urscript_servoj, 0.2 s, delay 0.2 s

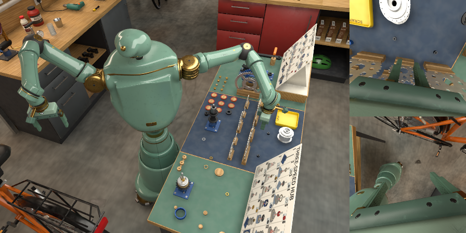R joints 18 138 -9 116 164 -93 39, 305 -419 1269, 0 0 -100, 0 -100 0, 110. L joints 80 106 -98 99 114 -81 -107, 248 611 984, -1 -1 -100, 84 -54 0, 30. Torso joints 408. Base. Camera 1167 89 2143, -68 3 -73, 13 99 -8
servoj([0.3086, 2.4034, -0.1642, 2.0300, 2.8541, -1.6244, 0.6778]) # right
rq_move(0) # right
servoj([1.3962, 1.8512, -1.7096, 1.7301, 1.9912, -1.4203, -1.8642]) # left
rq_move(185) # left
set_torso([0.408])
set_base([0.000, 0.000, 0.0000])

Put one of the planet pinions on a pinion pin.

servoj([1.3463, 1.7461, -1.9375, 1.4444, 2.0184, -1.0899, -2.1579]) # left
set_base([0.000, 0.000, -0.0003])
